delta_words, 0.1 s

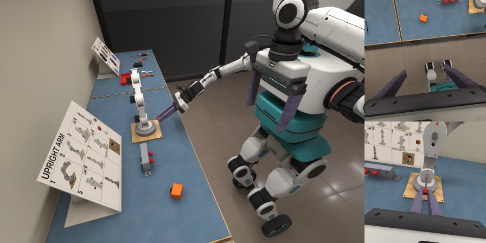R -141 583 780, -79 57 -21, -25 0 97, 16. L 233 313 427, 0 100 0, -29 0 96, 128. Base. Camera 654, -2 62 79, 100 3 0

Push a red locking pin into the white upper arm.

R left 5 down 1 near 1 close 16 L right 0 B500500500
